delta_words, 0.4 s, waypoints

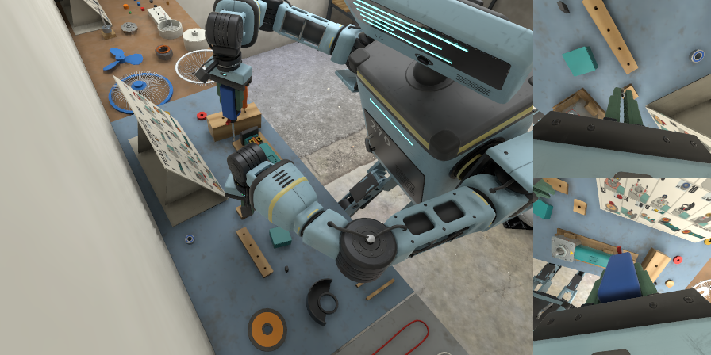R -84 583 687, 0 100 0, -89 0 45, 42. L -29 757 445, 0 100 0, -97 0 23, 8. Base. Camera 861, 2 81 59, 100 -3 0

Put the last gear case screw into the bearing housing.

R up 1 close 10 L right 82 up 49 away 118 tipaway 0 close 2 B500500500
